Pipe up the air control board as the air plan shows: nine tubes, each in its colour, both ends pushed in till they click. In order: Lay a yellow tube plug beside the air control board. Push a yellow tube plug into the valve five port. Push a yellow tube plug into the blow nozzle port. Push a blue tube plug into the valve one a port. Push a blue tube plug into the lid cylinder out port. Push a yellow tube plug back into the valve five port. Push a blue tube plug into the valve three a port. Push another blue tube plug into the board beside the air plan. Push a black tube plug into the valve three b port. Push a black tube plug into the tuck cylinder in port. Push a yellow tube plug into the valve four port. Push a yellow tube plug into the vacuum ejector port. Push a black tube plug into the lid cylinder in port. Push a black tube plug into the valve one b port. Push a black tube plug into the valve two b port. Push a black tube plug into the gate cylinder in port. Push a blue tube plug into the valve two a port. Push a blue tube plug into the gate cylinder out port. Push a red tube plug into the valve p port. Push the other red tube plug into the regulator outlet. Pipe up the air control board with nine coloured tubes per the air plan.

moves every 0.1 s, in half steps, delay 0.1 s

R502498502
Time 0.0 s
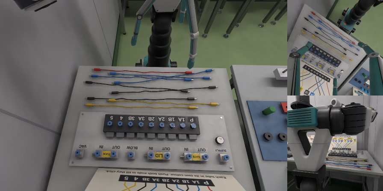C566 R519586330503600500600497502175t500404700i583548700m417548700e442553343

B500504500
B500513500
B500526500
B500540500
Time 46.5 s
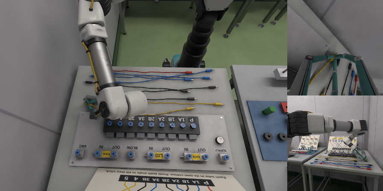C566 R441663315428563530504461592005t500489698i506503698m491504699e465579373

R502500500t500501500m501500500
Rt500499500i501501500m499500500
Rt500498500i502501500m498500500
hold
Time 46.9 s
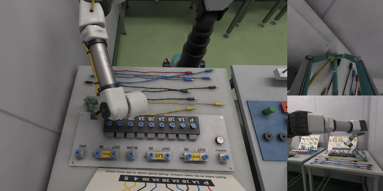C566 R441663315428563530504461592007t500489698i506504698m491505699e466579372

hold
R504496500
R510496499
R516496498m499500499
R525496495
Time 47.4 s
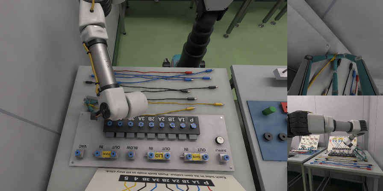C566 R442663314428563530503461592009t500487698i508505698m490505699e466579372

R529496493
R527496493
R521496494i501500500m500500501
Ri503502501m499501501
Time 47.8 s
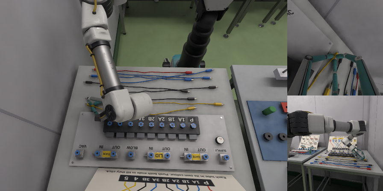C566 R446663313428563529503461592010t500487698i508505698m489506698e468580370

R506498501t500499501i504502502m499501501
Rt500498501i504502501m499501500
Ri502501501
Ri501501500m499501500
hold
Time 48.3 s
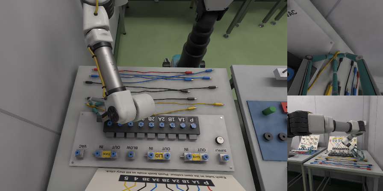C566 R447663312428563529503461592016t500485699i512507699m487507699e468580369

R508500501
R512504499
R512504497
R508504499t500503500i498499500m502499500
R504502500t500505500i496498500m504498500
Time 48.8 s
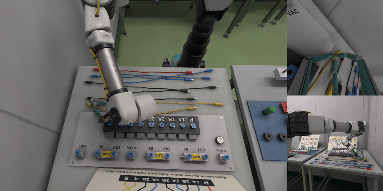C566 R448664312428563530504461592015t500487699i512507699m487507699e469580368

R502504502
Rt500504500i496498500m504498500
R500502502t500504500i496498500m503498500
Rt500504500i496498500m503497500
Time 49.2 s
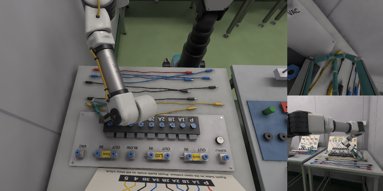C566 R448665312428563529504461592004t500493699i508505699m492505699e469581368

Rt500504500i496497500m504497500
Rt500504500i496497500m504496500
Rt500505500i496497500m504496500
Rt500506499i499499499m505495499
Rt500507499m502497499
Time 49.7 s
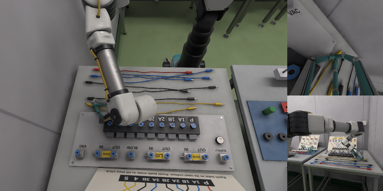C566 R449665312428563529504461592001t500495700i505504701m494506701e469581368

Rt500508496i490493495m510492495
Rt500510496i486491495m513490494
Rt500510495i486490494m514489493
Rt500512495i486490494m516488493
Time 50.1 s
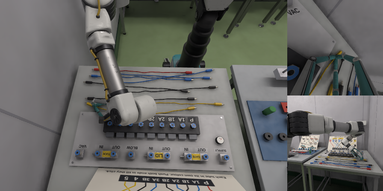C566 R448665312428563530504461592000t500496700i503504700m494506700e469581368

R502498502t500513495i485489493m517488493
R502492502t500514495i484489492m518488492
R502488502t500515494i483488491m519487491
R502484504t500517493i481487490m520486490
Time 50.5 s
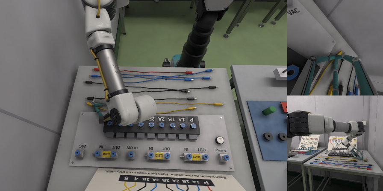C566 R448665312428563530503461592000t500496700i503504700m495505700e469581368

R502482504t500514495i485489493m516489492
R502482502t500509497i491492496m511492495
R502486502
hold
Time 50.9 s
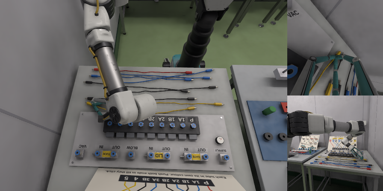C566 R448663312428563529503461592000t500495700i502504700m495505700e468580369

hold
hold
R502492502496502498500
R502488502493504493500
R502482500487506486500
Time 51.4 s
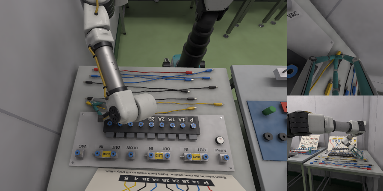C566 R448662312429564529504461592000t500495700i502504700m494505700e468580369

R500478500486508484500
R500474500482510480500
R500472502482510478500
R502470500480512478500
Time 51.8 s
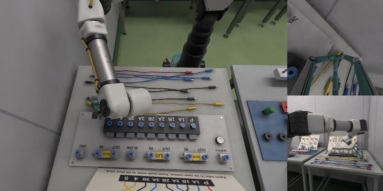C566 R449659311437573527505469595000t500495700i502504700m494505700e463577375

R502472500480512478500
R502472500478512477500
R500474500480510478500
R500474502480510478500
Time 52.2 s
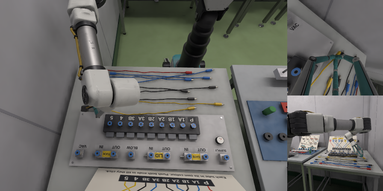C566 R449656311449583521508480598000t500495700i502503700m495505700e459576382

R500476500484508480500
R502480502488508484500
R504484500489506489500
R504488502
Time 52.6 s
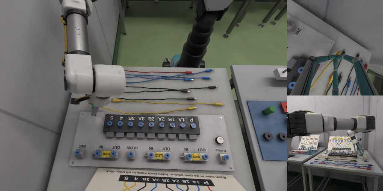C566 R450653310460590516511487599000t500495700i502503700m495505700e456575387

hold
hold
hold
R502492502496502498500
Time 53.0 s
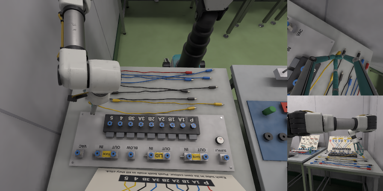C566 R450652310462591515512489599000t500495700i502503700m495505700e456575388

R500488504493504493500
R500482504487506486500
R500478504484508482500
R502476504482510478500
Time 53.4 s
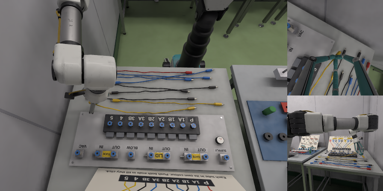C566 R450651310468594510514494599000t500495700i502503700m495505700e454575392

R502474504481512476500
R502474502479512473500
R502474502477512473500
R504476500477512473500
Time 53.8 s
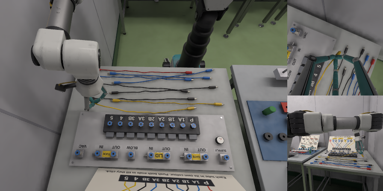C566 R451648310480598502520502598000t500495700i502503700m495505700e452575398

R506478501477514475500
R508480499477514475500
R508480499477514475500
R508482497477512473500
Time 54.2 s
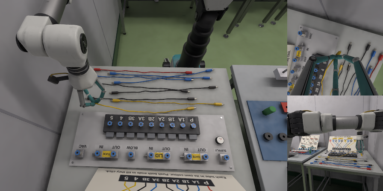C566 R452645309494599490528511595000t500495700i502503700m495505700e449575406

R508482497479512473500
R510484497479512473500
R512486497477512473500
R514488498477512475500
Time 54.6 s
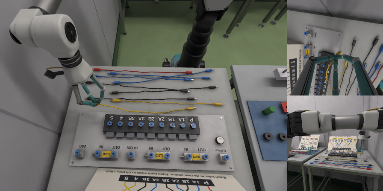C566 R455642307510597476538518591000t500495700i502503700m495505700e447576415

R513490495477512475500
R518490488479512475500
R521490478479512475500
R528492469481512476500
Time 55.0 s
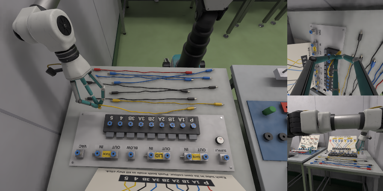C566 R458640304521591464547523585000t500495700i502503700m495505700e446576422

R533494461480512478500
R535496458482510480500
R535496458484508482500
R530494463486506484500
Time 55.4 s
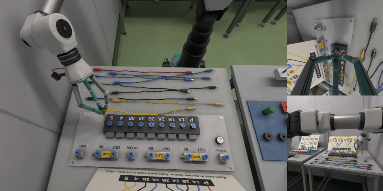C566 R463640297529584453555525580000t500495700i502503700m495505700e446576422

R523494472489506489500
R514496485493504493500
hold
hold
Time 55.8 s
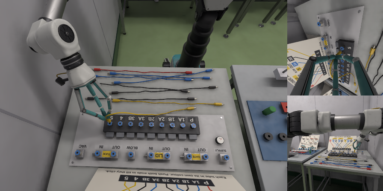C566 R466639293532580449558526577000t500495700i502503700m495505700e446577421

hold
hold
hold
R502498502500500504500
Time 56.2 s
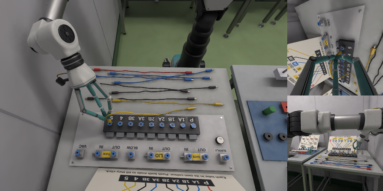C566 R466639292532579449558526577000t500495700i502503700m495505700e446577421

R502502502497500506500
R502504500497500510500
R502506500497500510500
hold
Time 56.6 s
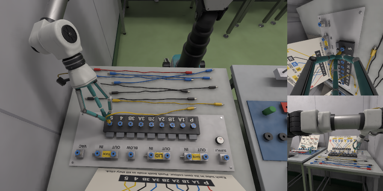C566 R466640292530580448558529577000t500495700i502503700m495505700e446577421

hold
hold
hold
hold
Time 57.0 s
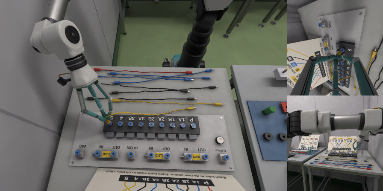C566 R466641292528580447557530576000t500495700i502503700m495505700e446577421

R500498504
R500500504
hold
R502502502
R504502500
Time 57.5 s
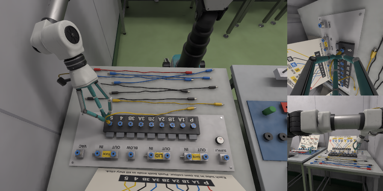C566 R465641292528580447557530576000t500495700i502503700m495505700e446577421

R504502500
R504502502
R504502502
R504504502
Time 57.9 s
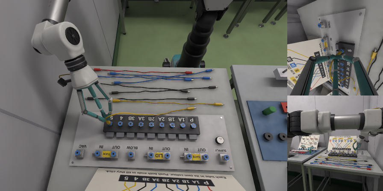C566 R465642292528580447557530576000t500495700i502503700m495505700e446577421

R504504502
R502504502
R502504502t500511496i489492495m512491494
R502496502t500513495i487490494m515489493
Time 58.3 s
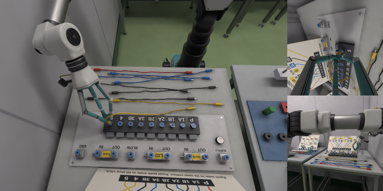C566 R466643292528580447557531576000t500495700i502503700m495505700e446577421

Rt500514495i485490493m516488492
hold
hold
hold
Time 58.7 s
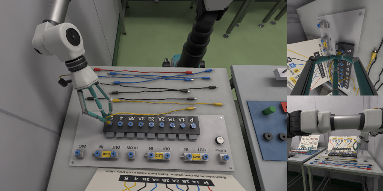C566 R465643292528580447557530576000t500496700i502503700m495505700e446577421

hold
Ri486490493m516489492
R504498502t500519492i480486489m522485488
R504500502t500520491i477485488m524484487
R504502502t500521491
R502502502m524484487
R502504502i476484487m525483486
